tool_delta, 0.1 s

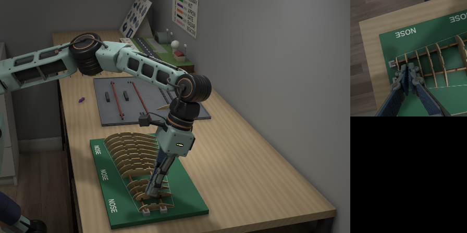R -35 625 923, -32 94 -10, -29 0 96, 2. Base. Camera 1537, 1 42 91, 100 -3 0

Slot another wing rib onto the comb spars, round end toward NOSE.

R498500506500500500498 B500500500
